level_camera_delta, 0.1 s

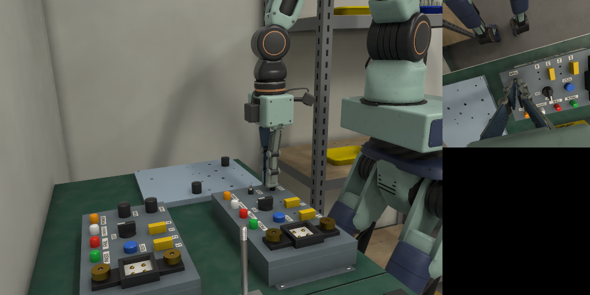R 96 287 749, 0 100 0, 33 0 -94, 5. Base. Camera 348, -1 28 96, 100 3 0

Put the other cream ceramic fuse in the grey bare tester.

R500500500500500500514 B500500500
